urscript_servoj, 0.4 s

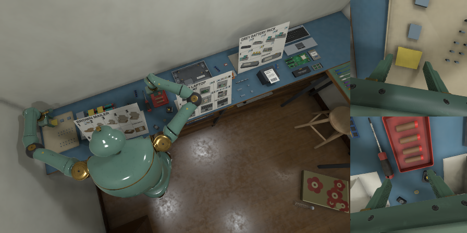R joints 132 62 -110 113 -111 110 14, 465 -304 162, 0 0 -100, 0 -100 0, 73. L joints 112 54 -116 55 133 -93 -64, 586 519 42, 0 0 -100, -100 -1 0, 62. Torso joints 228. Base. Camera -105 -274 1354, 29 -8 -95, -34 -94 -2
servoj([2.3086, 1.0781, -1.9217, 1.9797, -1.9329, 1.9161, 0.2424]) # right
rq_move(86) # right
servoj([1.9535, 0.9455, -2.0321, 0.9546, 2.3263, -1.6164, -1.1252]) # left
rq_move(110) # left
set_torso([0.228])
set_base([0.000, 0.000, 0.0000])

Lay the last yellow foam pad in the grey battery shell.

servoj([2.3092, 1.0781, -1.9217, 1.9797, -1.9328, 1.9169, 0.2421]) # right
servoj([1.9486, 0.9451, -2.0312, 0.9561, 2.3216, -1.6097, -1.1257]) # left
rq_move(104) # left
